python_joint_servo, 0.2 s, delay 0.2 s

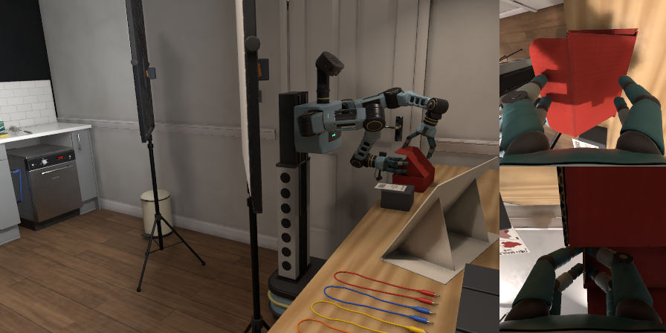R joints 101 -10 -135 117 24 -116 58, 453 -15 929, 99 -11 -6, 11 99 1, 0, tips 19 -4 130, 19 8 130, -19 8 130, -19 -4 130. L joints 108 19 -108 70 -58 99 42, 484 103 986, -32 4 -95, 94 -10 -32, 100, tips 18 58 131, 19 -58 131, -19 -58 131, -19 58 132. Torso joints 650. Base. Camera 710 -1806 1392, -50 83 -25, 86 51 -4
right.servo_j([1.763, -0.177, -2.364, 2.037, 0.425, -2.017, 1.005])
right.gripper.move(0.000)
right.move_thumb(0.019, -0.004, 0.130)
right.move_index(0.019, 0.008, 0.130)
right.move_middle(-0.019, 0.008, 0.130)
right.move_ring(-0.019, -0.004, 0.130)
left.servo_j([1.881, 0.332, -1.882, 1.220, -1.008, 1.734, 0.732])
left.gripper.move(0.100)
left.move_thumb(0.018, 0.058, 0.131)
left.move_index(0.019, -0.058, 0.131)
left.move_middle(-0.019, -0.058, 0.131)
left.move_ring(-0.019, 0.058, 0.132)
torso.move(0.650)
base.move(0.000, 0.000, 0.000)

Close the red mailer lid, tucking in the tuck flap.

right.servo_j([1.762, -0.174, -2.364, 2.036, 0.425, -2.011, 1.006])
right.move_thumb(0.019, 0.020, 0.115)
right.move_index(0.019, -0.029, 0.101)
right.move_middle(-0.019, -0.028, 0.101)
right.move_ring(-0.019, 0.031, 0.102)
left.servo_j([1.874, 0.332, -1.882, 1.216, -1.003, 1.738, 0.728])
left.gripper.move(0.101)
left.move_ring(-0.019, 0.059, 0.131)
